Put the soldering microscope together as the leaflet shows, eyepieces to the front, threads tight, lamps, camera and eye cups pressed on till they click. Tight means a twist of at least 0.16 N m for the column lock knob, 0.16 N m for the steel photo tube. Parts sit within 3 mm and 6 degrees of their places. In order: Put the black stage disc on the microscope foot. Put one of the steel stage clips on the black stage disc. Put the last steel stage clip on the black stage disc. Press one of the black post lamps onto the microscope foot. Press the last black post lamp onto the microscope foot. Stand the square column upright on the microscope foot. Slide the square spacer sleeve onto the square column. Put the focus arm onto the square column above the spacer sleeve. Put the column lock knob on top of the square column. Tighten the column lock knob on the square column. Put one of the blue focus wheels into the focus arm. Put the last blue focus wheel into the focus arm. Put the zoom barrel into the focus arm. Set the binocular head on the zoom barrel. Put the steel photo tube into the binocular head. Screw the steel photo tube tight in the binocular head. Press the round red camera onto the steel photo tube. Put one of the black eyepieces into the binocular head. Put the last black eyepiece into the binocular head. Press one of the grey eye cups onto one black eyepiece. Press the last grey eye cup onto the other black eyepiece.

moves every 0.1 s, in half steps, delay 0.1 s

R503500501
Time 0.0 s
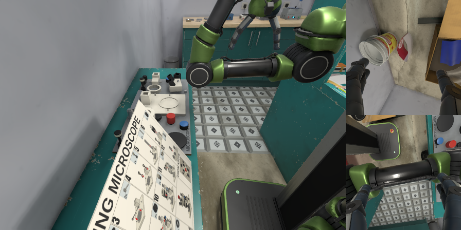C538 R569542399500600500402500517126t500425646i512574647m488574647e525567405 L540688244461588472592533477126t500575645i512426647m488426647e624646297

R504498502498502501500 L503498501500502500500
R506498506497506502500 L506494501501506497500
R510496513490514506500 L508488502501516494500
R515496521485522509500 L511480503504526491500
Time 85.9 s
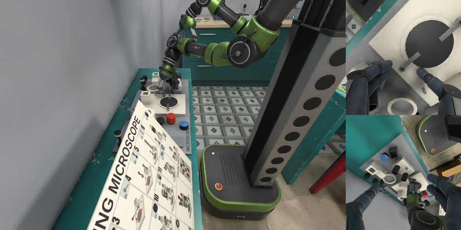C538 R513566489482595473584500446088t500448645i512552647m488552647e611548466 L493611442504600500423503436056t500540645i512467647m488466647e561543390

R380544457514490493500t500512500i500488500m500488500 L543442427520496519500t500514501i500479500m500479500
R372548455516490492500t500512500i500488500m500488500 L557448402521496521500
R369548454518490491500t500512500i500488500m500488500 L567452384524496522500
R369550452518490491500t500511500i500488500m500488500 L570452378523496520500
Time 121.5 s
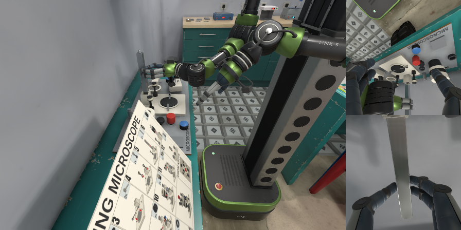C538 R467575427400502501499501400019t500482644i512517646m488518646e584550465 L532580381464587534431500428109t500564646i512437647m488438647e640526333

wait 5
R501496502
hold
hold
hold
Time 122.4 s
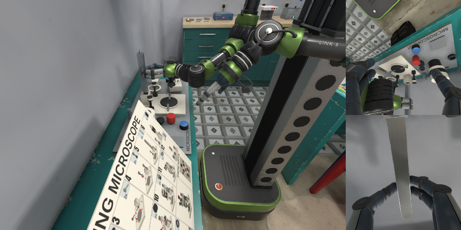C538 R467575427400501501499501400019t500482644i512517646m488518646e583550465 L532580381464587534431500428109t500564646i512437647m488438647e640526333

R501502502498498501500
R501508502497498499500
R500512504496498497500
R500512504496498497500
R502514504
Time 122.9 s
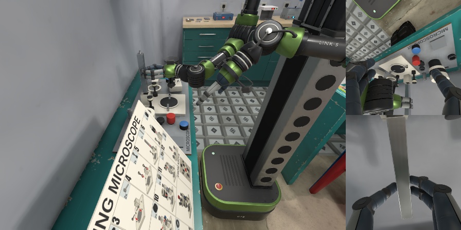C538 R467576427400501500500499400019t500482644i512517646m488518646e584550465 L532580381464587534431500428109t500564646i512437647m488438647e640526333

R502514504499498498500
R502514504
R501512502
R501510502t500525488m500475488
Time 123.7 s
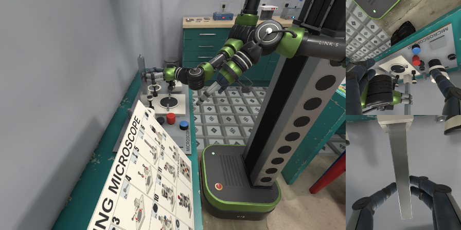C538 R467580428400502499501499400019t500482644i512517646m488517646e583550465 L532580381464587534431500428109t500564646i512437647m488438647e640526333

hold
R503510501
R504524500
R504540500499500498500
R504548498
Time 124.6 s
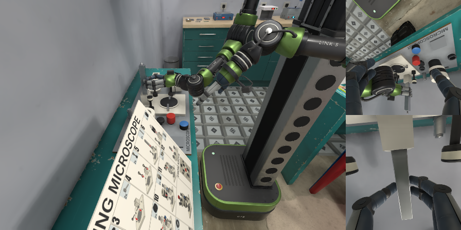C538 R467589428400503499501498400019t500482644i512517646m488517646e580549462 L532580381464587534431500428109t500564646i512437647m488438647e640526333

R504514500499502498500
hold
R505502502499500498500 L503498501
hold
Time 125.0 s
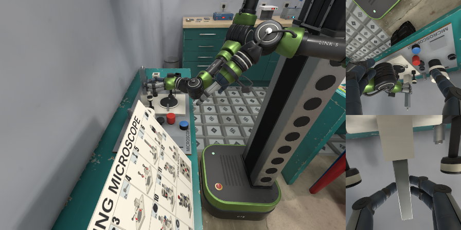C538 R467592427400503500500498400019t500482644i512517646m488517646e579549461 L532580381464587534431500428109t500564646i512437647m488438647e640526333

hold
hold
R501498502500500500500
hold
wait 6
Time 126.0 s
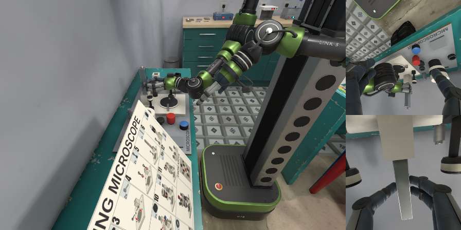C538 R467592428400504499501498400019t500482644i512517646m488517645e579549461 L532580381464587534431500428109t500564646i512437647m488438647e640526333

Rt500524490i500476489m500477489
R503500501t500512496i500488496m500488496
Rt500500499i500500501m500500501
R503502501499500498500t500499500i500502500m500502500
Rt500498500i500503500m500503500
R503500501t500497500i500503499m500503499
Rt500491500i500510500m500509500
Rt500487500i500513500m500512500
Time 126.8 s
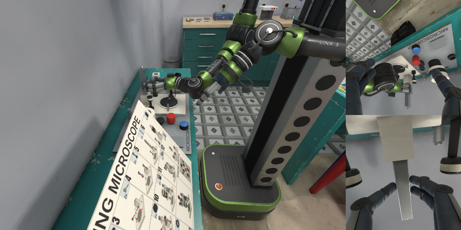C538 R467592428400504499501498400025t500478644i512520646m488521646e579549461 L532580381464587534431500428109t500564646i512437647m488438647e640526333

Rt500490501m500511501
hold
Ri500503500
Rt500499500
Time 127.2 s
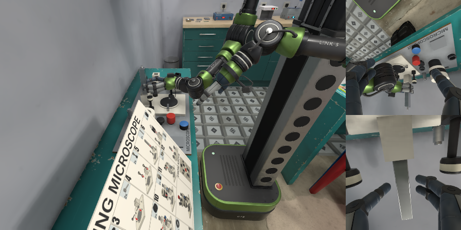C538 R467592427400504499501498400049t500466645i512532646m488532647e579549461 L532580381464587534431500428109t500564646i512437647m488438647e640526333

hold
R500494500
R500486500
R506474499504500498500
R513466498508498494500
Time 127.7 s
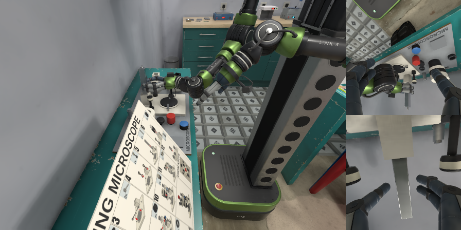C538 R467591427400504499501498400051t500465645i512533646m488533647e580549462 L532580381464587534431500428109t500564646i512437647m488438647e640526333

R521464499515496486500
R530470503523494478500
R536478510528494471500
R537486518533496467500
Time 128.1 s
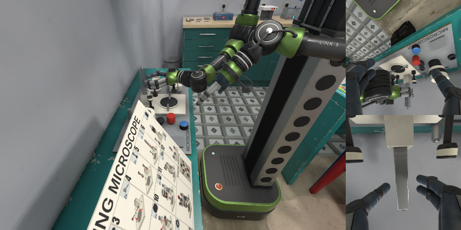C538 R470586427401513498503507400051t500465645i512533646m488533647e584550465 L532580381464587534431500428109t500564646i512437647m488438647e640526333

R536492525534496464500
R537500531533498462500
R534504535533500462500
R531506538532502460500
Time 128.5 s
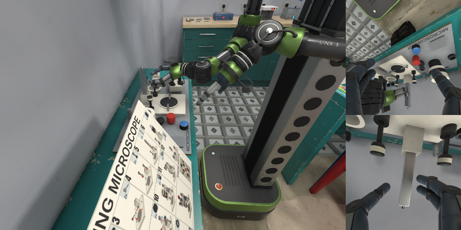C538 R476586431406533500508523403051t500465645i512533646m488533647e590550471 L533580381464587534431500428109t500564646i512437647m488438647e640526333

R529506542532502460500
R526506545529502459500
R525508548529502459500
R525508548529502459500
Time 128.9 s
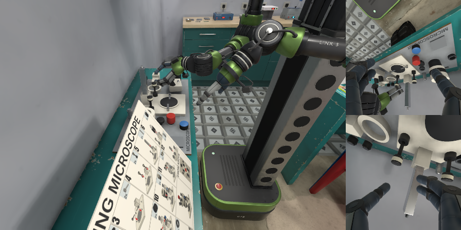C538 R481587438415552508514537408051t500465645i512533646m488533647e593550474 L533580381464587534431500428109t500564646i512437647m488438647e640526333

R523508549529502458500
R524508551528502456500
R522508551526502457500
R520506552526500457500
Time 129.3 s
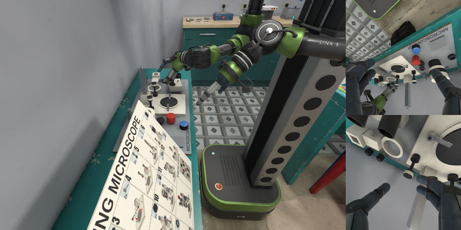C538 R485589445429568518523547415051t500465645i512533646m488533647e594550475 L533580381464587534431500428109t500564646i512437647m488438647e640526333

R518504551525500455500
R518502551525500455500
R517500554522500454500
R515500555522500454500
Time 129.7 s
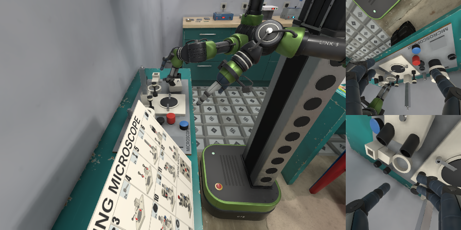C538 R488590454447580528535551421051t500465645i512533646m488533647e594550474 L533580381464587534431500428109t500564646i512437647m488438647e640526333

R516498557520498453500
R517498558520498453500
R518500560520496453500
R516502561520494453500
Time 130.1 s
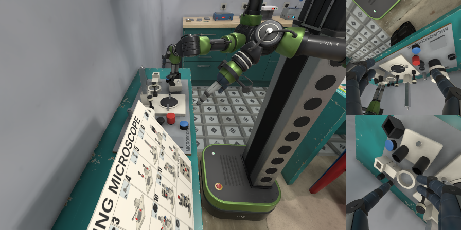C538 R491590463469587537549548427051t500465645i512533646m488533647e592550473 L532580381464587534431500428109t500564646i512437647m488438647e640526333

R518504560517494452500
R520504561515492453500
R522508560514492451500
R524510559513490452500
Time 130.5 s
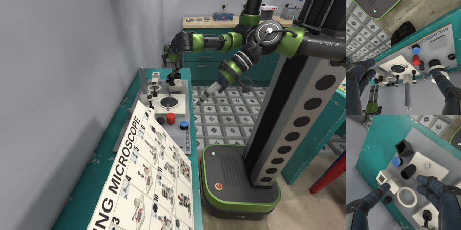C538 R494591473491589545563540434051t500465645i512533646m488533647e589550472 L532580381464587534431500428109t500564646i512437647m488438647e640526333

R526514559513488452500
R528518558511486453500
R529522557509484454500
R529526552507484455500
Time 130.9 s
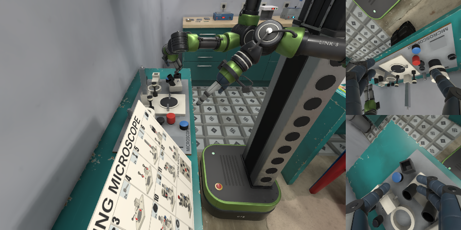C538 R499594482511585551576526440051t500465645i512533646m488533647e587550472 L532580381464587534431500428109t500564646i512437647m488438647e640526333

R528528544505484460500
R524528537503484465500
R521526530501486471500
R517524523502488477500
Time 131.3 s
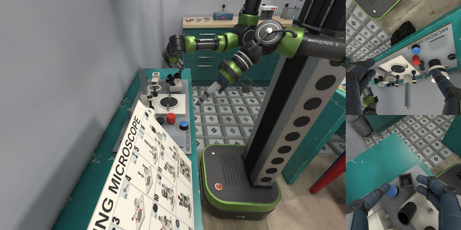C538 R503598489525580555585509448051t500465645i512533646m488533647e587550472 L532580381464587534431500428109t500564646i512437647m488438647e640526333

R511518515500490482500
R509514509501492488500
hold
hold
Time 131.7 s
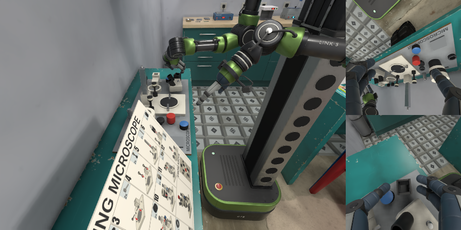C538 R505601491530577557588501453051t500465645i512533646m488533647e587550472 L532580381464587534431500428109t500564646i512437647m488438647e640526333

hold
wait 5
R501510502499500498500
R501522502
R501536502
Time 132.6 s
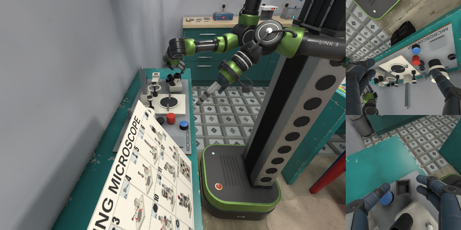C538 R505601492530577557588500453051t500465645i512533646m488533647e587550472 L532580381464587534431500428109t500564646i512437647m488438647e640526333

R501546502
R503546501
R503540501
R502530499
